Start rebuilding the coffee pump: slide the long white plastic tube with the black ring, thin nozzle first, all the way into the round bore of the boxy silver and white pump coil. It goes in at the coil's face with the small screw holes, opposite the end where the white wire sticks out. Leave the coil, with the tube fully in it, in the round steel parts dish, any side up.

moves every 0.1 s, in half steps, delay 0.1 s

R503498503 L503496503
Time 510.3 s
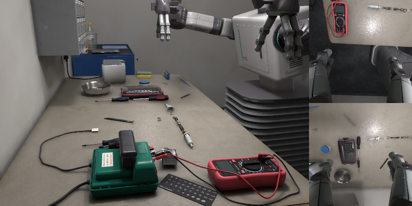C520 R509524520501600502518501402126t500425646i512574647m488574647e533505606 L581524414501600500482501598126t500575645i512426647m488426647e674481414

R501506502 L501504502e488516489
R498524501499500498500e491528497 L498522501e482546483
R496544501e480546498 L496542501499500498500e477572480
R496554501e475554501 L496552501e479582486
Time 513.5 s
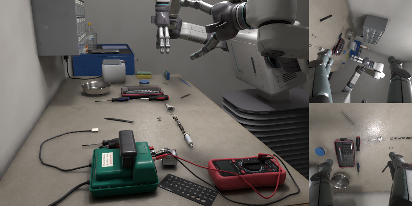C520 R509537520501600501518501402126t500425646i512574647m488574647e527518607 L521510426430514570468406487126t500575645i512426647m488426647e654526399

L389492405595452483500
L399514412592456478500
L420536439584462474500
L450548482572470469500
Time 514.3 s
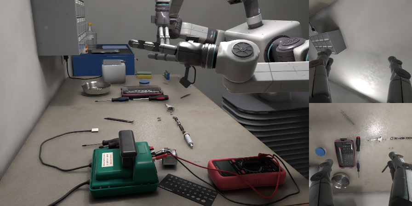C520 R509537521501600501518501402126t500425646i512574647m488574647e527518607 L494528409404497528473486405126t500575645i512426647m488426647e648532397

L490558495537484470500e487518498
L491558505540488467500e482514497
L487578519564488457500
L481582533584488455500
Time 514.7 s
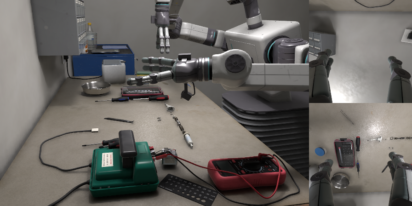C520 R509537520501600501518501402126t500425646i512574647m488574647e527518607 L491543409403514521483526405126t500575645i512426647m488426647e646535397

L477576532593484454500
L474572537585482450500
L474552544545486450500e437500494
L479520540493498458500e434488495
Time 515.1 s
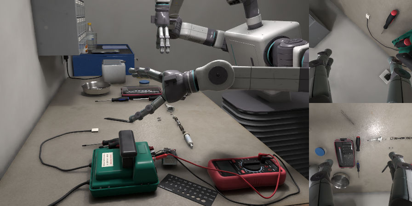C520 R509537520501600501518501402126t500425646i512574647m488574647e527518607 L486559416409535523511572432126t500575645i512426647m488426647e637537396

L484488530460508466500e435478499
L494482521448512468500e434478502
L500474519446514469500e439474504
L509470514451514469500e445470506
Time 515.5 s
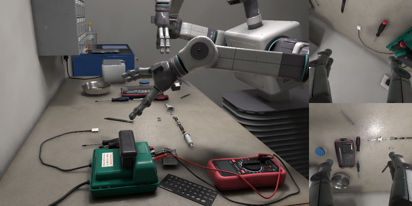C520 R509537520501600501518501402126t500425646i512574647m488574647e527518607 L484558421421560514519544412126t500575645i512426647m488426647e626532396

L516460510451514471500e446466508
L523456506453514471500e453464510
L526454502456512472500
L528450502458510473500
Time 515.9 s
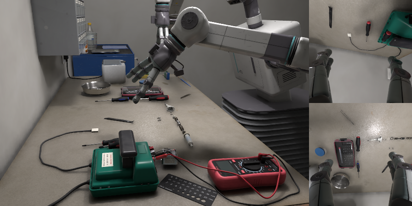C520 R509537520501600501518501402126t500425646i512574647m488574647e527517607 L488550421436577498514509401126t500575645i512426647m488426647e618525398

L533452498460510473500
L535458491466508471500e468468512
Re499500496 L542474479472504469500e474470512
L550498466477498465500e480478510
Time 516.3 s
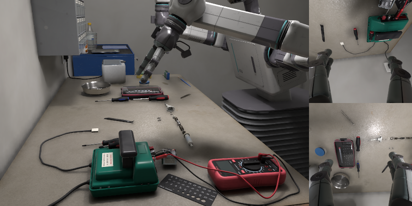C520 R509537520501600501518501402126t500425646i512574647m488574647e527517607 L496543418452585481507482402126t500575645i512426647m488426647e613519400

L555522454484494461500
L555528449490492461500
L557530453494494462500
L555528460496494466500
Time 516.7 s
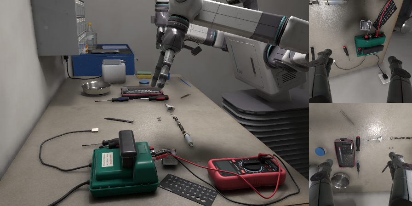C520 R509537520501600501518501402126t500425646i512574647m488574647e527517607 L508549408476593472505472404126t500575645i512426647m488426647e612519400

L549522468497494470500
L540514475497496476500
L532508482498498480500
L525506486500498485500
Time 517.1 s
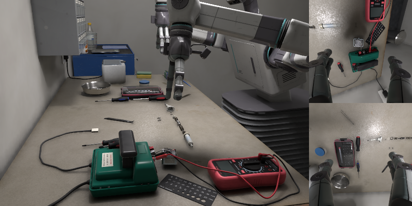C520 R509537520501600501518501402126t500425646i512574647m488574647e527517607 L517553402495595470502470405126t500575645i512426647m488426647e612519400

L518502490499498490500
L511500496
hold
hold
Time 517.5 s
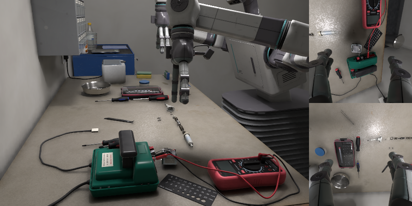C520 R509537520501600501518501402126t500425646i512574647m488574647e527517607 L519554400499595469502469405126t500575645i512426647m488426647e612520400

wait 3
L503494503
L504492505
hold
hold
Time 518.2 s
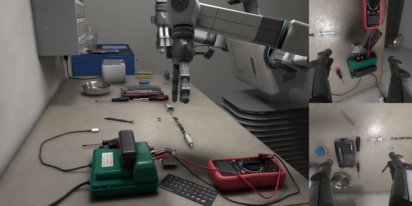C520 R509537520501600501518501402126t500425646i512574647m488574647e527517607 L519554401499595469502469405126t500575645i512426647m488426647e612520400

hold
R495504510498500501500t500505500i500495500m500495500 L496504501t500494500i500506500m500506500
R486512517496500499500t500511500i500489500m500489500e500504519 L492516500t500489500i500511500m500511500e487494504
R473526529491500499500t500511500i500489500m500489500e502500546 L485534500t500489500i500511500m500511500
R462534541487500498500t500510499i500489499m500489499e506492565 L479548500t500490500i500511500m500511500
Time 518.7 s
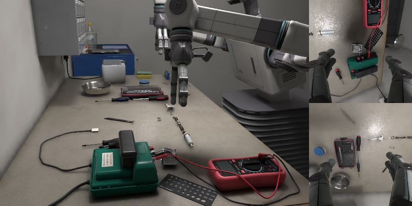C520 R506540523501600498518498402111t500435646i512563647m488563647e527517612 L517557400499595469502469405111t500565646i512436647m488436647e612519400

R448548554482500497500t500507500i500489500m500489500e508500581 L477562499t500493500i500511500m500511500
R435556560478500496500t500506500i500489500m500489500e509520583 L474564498500500500500t500494500i500511500m500511500
R428566564475500495500t500506500i500488500m500488500e507546575 L477562499t500495500i500511500m500511500
R427570562477500494500t500506500i500489500m500489500 L477558501t500494500i500511500m500511500
